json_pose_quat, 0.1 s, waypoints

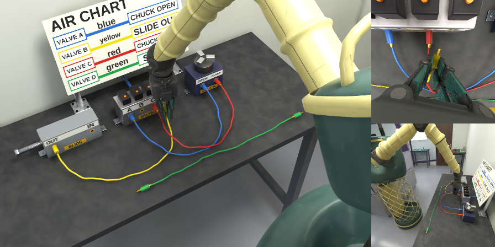R 799 -354 82, 0 0 -100, -54 -84 0, 12. Base. Camera 60 306 1131, 46 -47 -75, -73 -69 -2
{"arm": {"position": [0.799, -0.354, 0.082], "rotation": [0.000, 0.960, -0.281, -0.002], "gripper": 0.012}, "base": [0.000, 0.000, 0.000]}

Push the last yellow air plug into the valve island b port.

{"arm": {"position": [0.811, -0.321, 0.077], "rotation": [0.001, 0.979, -0.205, 0.002], "gripper": 0.000}, "base": [0.000, 0.000, 0.001]}
